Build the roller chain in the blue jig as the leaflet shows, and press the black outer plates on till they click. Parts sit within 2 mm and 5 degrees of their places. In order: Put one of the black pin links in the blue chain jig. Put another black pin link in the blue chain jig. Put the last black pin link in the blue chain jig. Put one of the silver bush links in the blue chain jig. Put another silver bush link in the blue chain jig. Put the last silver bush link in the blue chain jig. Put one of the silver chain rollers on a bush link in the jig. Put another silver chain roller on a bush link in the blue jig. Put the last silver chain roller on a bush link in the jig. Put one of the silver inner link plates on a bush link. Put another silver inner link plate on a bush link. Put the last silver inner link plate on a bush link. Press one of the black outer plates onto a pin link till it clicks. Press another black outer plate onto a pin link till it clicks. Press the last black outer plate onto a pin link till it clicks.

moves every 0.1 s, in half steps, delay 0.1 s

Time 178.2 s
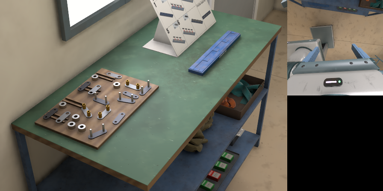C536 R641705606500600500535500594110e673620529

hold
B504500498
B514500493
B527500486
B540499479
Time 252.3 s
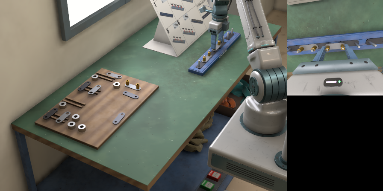C536 R580758706498600499555501584063e586654631

R500510500
R500508500
hold
hold
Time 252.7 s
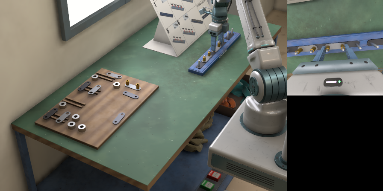C536 R580760706498600499555501584063e586655632

R500500500500500500514
R500500500500500500511
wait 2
R500498497
R500490497
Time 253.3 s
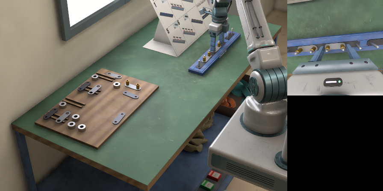C536 R580760706498600499555501584074e586654632

R500476500
R500458500
R499450499500502500500
R493456496500506500500
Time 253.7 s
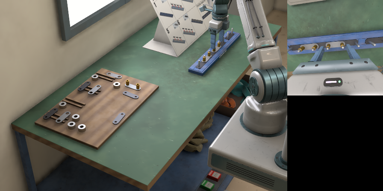C536 R580754706498600499555501583074e586651629

R482474487500512500505
R462488472500524500500
R443496458501532499500
R429500446501536499497
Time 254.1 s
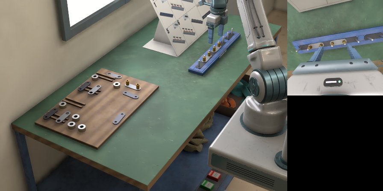C536 R576749703498600500563501578079e584648626

R422500442500536500500
R419500439500536500500
R418500437499536499500e449484455
R417498436499536501500e449486455
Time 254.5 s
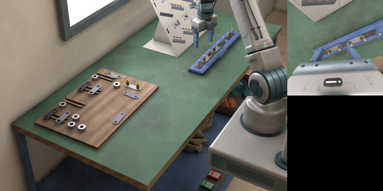C536 R558749689499600500583501556076e572642615

R418500437499536501500e456488456
R419500439500536500500
R418500440500534500500
R417500439500534500500
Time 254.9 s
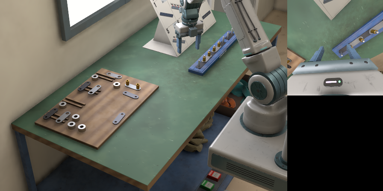C536 R543749677499600500594501535076e565641607

R418500437500536500500
R418500437499536501500
R418498437499536501500
R419498439499536501500
